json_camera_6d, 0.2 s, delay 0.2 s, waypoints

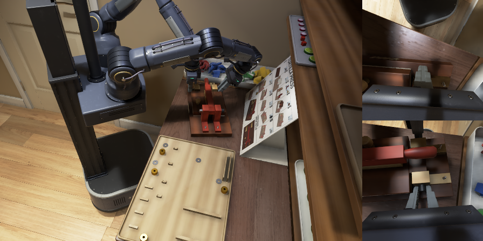R 199 -160 1300, -57 60 56, -4 -70 71, 17. L 45 -157 1295, -4 72 69, -4 -70 72, 0. Base. Camera 1601, 3 -71 -70
{"right": {"position": [0.199, -0.160, 1.300], "rotation": [-0.823, -0.381, -0.421, -0.041, -0.700, 0.713], "gripper": 0.017}, "left": {"position": [0.045, -0.157, 1.295], "rotation": [-0.999, -0.001, -0.051, -0.036, -0.696, 0.717], "gripper": 0.000}, "base": [0.000, 0.000, 0.000]}

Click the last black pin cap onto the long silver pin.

{"right": {"position": [0.202, -0.160, 1.300], "rotation": [-0.821, -0.384, -0.423, -0.041, -0.699, 0.714], "gripper": 0.027}, "left": {"position": [0.038, -0.156, 1.296], "rotation": [-0.998, 0.007, -0.056, -0.044, -0.700, 0.713], "gripper": 0.000}, "base": [0.000, 0.000, 0.000]}
